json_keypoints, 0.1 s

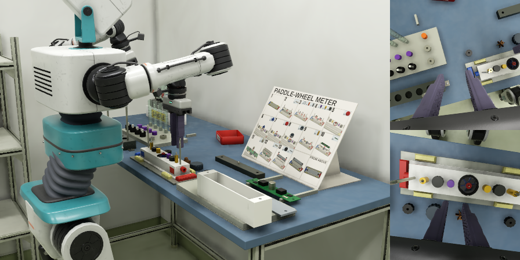R 397 18 93, 0 0 -100, 5 100 0, 28. L 373 263 249, 33 -6 -94, -18 -98 0, 44. Base. Camera -457 -1385 550, 54 81 -24, 83 -55 -1
{"right": {"points": [397.2, 17.5, 212.7, 395.8, -6.2, 92.7, 398.0, 41.8, 92.8]}, "left": {"points": [334.4, 269.6, 362.7, 367.8, 231.4, 249.4, 379.1, 294.0, 249.4]}, "base": [0.0, 0.0, 0.000]}

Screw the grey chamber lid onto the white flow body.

{"right": {"points": [424.8, -12.1, 197.0, 422.8, -53.8, 76.9, 426.6, 30.2, 77.1]}, "left": {"points": [334.3, 269.3, 362.8, 367.7, 231.2, 249.4, 379.0, 293.8, 249.6]}}
